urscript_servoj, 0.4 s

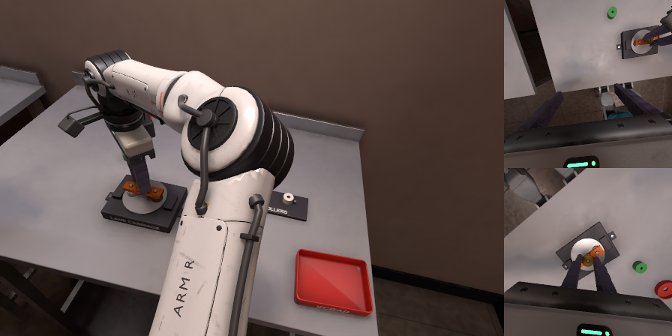R joints 119 2 -120 73 -52 75 100, 495 9 969, 0 0 -100, 67 75 0, 29. L joints -21 135 47 101 134 -96 40, 381 269 1147, 0 0 -100, 0 -100 0, 128. Torso joints 324. Base. Camera 126 -269 1470, 69 7 -72, 21 -97 10
servoj([2.0828, 0.0271, -2.0869, 1.2655, -0.9132, 1.3134, 1.7434]) # right
rq_move(197) # right
servoj([-0.3660, 2.3578, 0.8214, 1.7575, 2.3441, -1.6819, 0.7018]) # left
rq_move(0) # left
set_torso([0.324])
set_base([0.000, 0.000, 0.0000])

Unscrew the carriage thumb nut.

servoj([1.9981, 0.0692, -1.9515, 1.2665, -1.0531, 1.3933, 0.8997]) # right
rq_move(216) # right
set_base([0.000, 0.000, -0.0001])
